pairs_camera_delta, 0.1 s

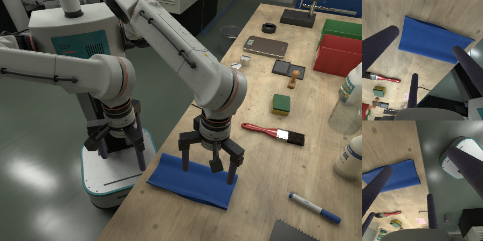R -142 86 659, 1 71 70, -98 13 -12, 115. L 77 113 629, 2 71 70, -98 13 -11, 116. Camera 1565, -1 -71 -71

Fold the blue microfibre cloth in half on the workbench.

R: position x=-4 y=-4 z=-2 rotation rx=+0.4 ry=-0.1 rz=+0.3 | L: position x=-2 y=-6 z=+0 rotation rx=+0.4 ry=-0.1 rz=+0.1 grip=-1
